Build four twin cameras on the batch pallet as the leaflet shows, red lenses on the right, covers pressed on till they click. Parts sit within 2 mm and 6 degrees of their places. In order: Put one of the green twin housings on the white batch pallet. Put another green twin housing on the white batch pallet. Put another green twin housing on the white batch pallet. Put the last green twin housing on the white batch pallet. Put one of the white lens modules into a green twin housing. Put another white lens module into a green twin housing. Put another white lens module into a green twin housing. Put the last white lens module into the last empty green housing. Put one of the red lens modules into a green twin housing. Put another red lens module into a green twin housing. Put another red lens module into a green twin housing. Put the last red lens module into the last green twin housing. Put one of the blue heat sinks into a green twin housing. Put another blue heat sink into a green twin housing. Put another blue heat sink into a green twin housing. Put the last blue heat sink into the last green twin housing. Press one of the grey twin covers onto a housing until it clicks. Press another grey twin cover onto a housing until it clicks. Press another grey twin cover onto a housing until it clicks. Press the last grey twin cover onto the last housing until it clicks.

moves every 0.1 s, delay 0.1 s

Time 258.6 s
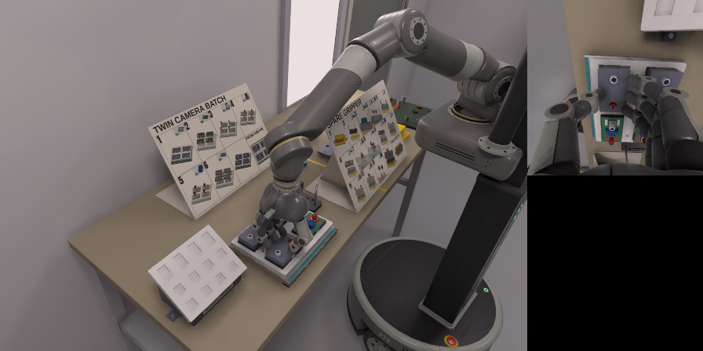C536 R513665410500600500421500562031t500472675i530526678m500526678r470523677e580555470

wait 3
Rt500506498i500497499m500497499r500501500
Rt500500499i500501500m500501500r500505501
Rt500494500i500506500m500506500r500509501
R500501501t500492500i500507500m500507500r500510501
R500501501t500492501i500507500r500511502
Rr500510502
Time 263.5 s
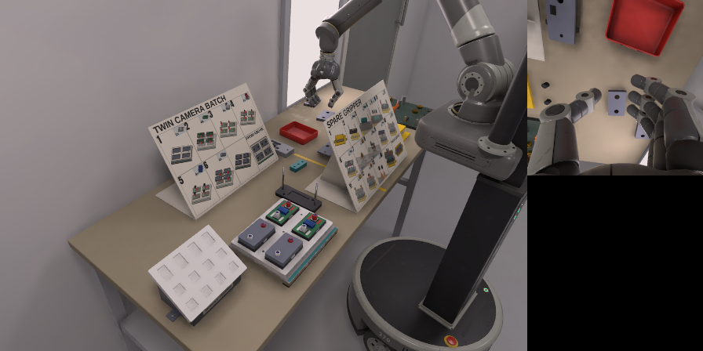C536 R561655601500600499412501547046t500464676i530534678m500533678r470534678e627525560

R514518538501499501500
R511515528
R506510516501499500500
R502504507
hold
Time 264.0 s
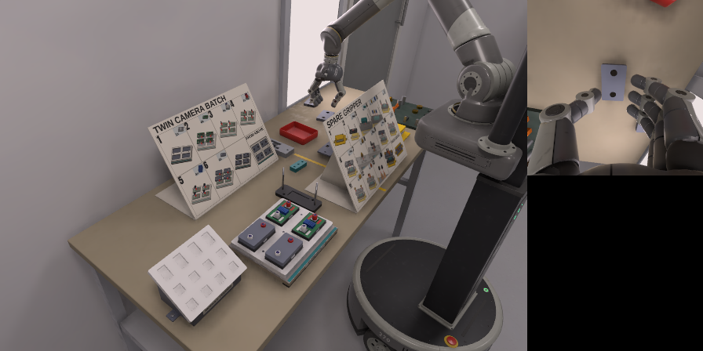C536 R568664619500600500411500546046t500464676i530534678m500533678r470534678e629534570

hold
hold
hold
R501511499
R501522499e499511509
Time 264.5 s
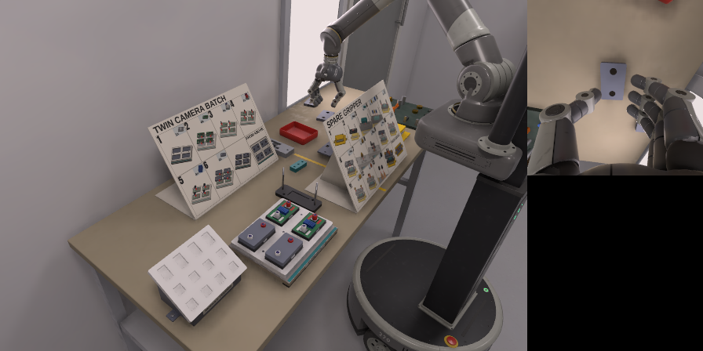C536 R568665619500600500411500545046t500464676i530534678m500533678r470534678e628534570

R501523499
R501518500
R500512499
R500509500
hold
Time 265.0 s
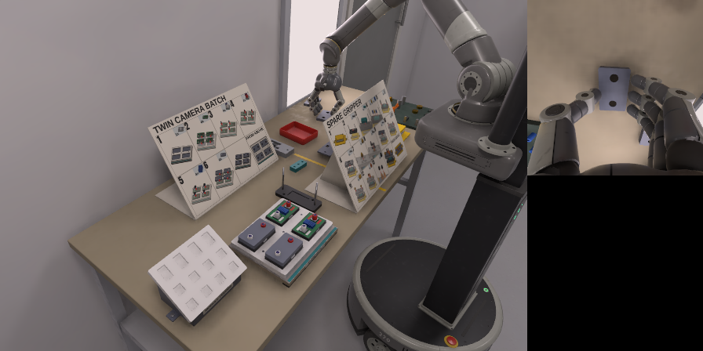C536 R568675619500600500411500545046t500464676i530534678m500533678r470534678e627539574

R500501500
hold
hold
hold
Rt500509500i500492500m500492500r500491500
Rt500512500i500488500m500488500r500487500
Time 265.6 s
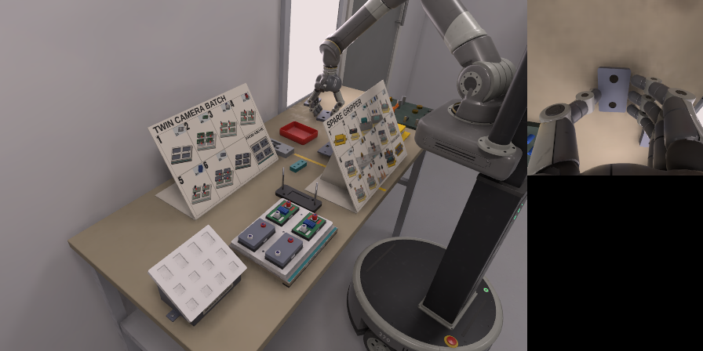C536 R568676619500600500411500545046t500464676i530534678m500533678r470534678e626540575

Rr500489500
Rt500504499i500499500m500498500r500498499
Rt500505498i500500499m500499499r500499499
Rt500509496i500498498m500497498r500497498
hold
R500499500t500508497i500497499
R500496500
R500490500
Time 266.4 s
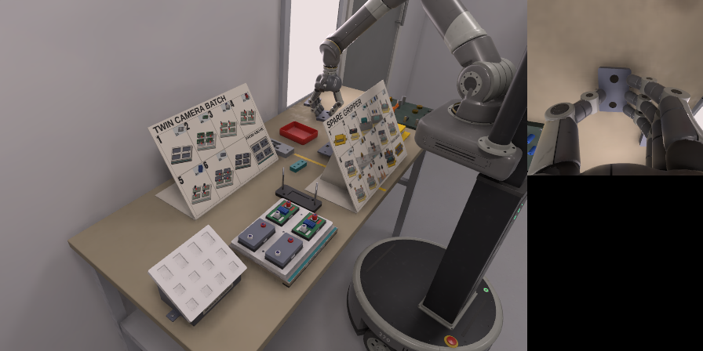C536 R568675619500600500411500545031t500472676i530527678m500527678r470527678e627540574

R500485500
R500482500
R500487500
R500494500
hold
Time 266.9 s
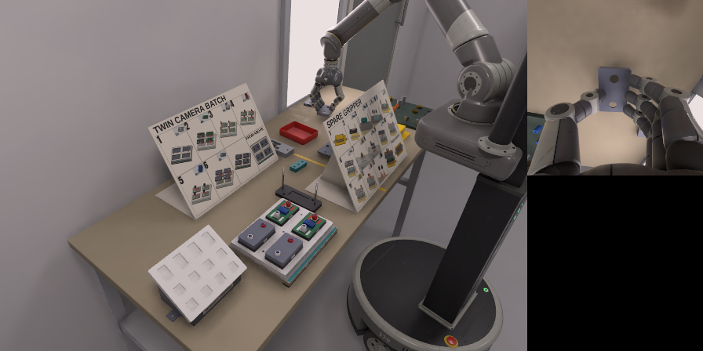C536 R568669619500600501411500545031t500472676i530527678m500527678r470527678e628536572

hold
R500487499
R499474496
R494470481
R488474465499501500500
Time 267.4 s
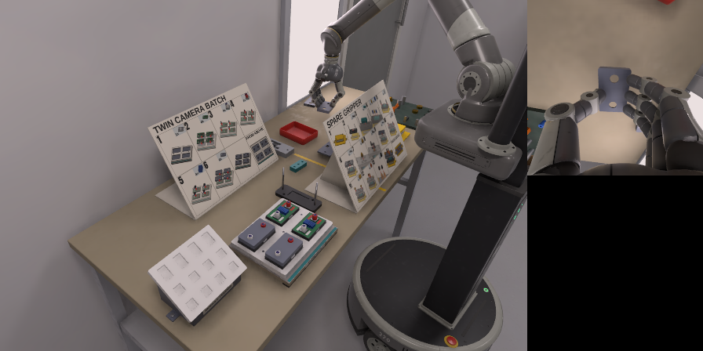C536 R568662618500600501411500545031t500472676i530527678m500527678r470527678e630533570

R484481455
R484488450500501500500
R483493448500501500500
R483495448499502499500
R483496449
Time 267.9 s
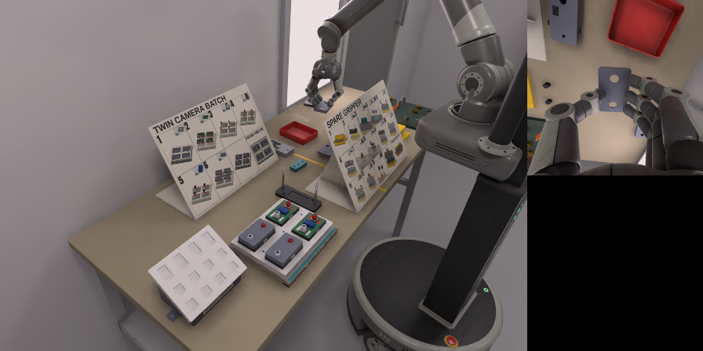C536 R560653594499600501412499547031t500472676i530527678m500527678r470527678e628522556

R483496449500501500500
R484495448500502500500
R483495448e493494482
R483495449499501500500
R483496449499502500500
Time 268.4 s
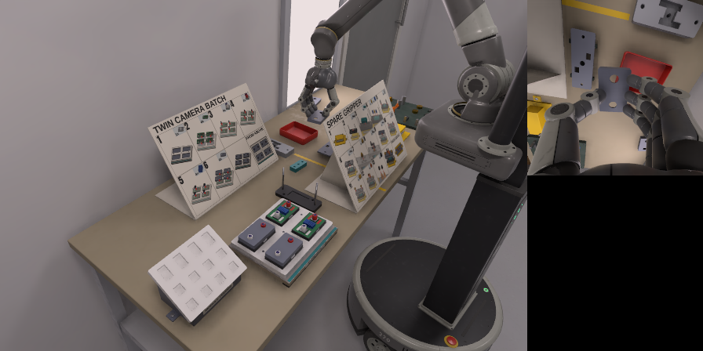C536 R551651565500600501413500550031t500472676i530527678m500527678r470527678e623517544

R483495448
R483495448499502500500
R483495448
R483496449500502500500
R483496448
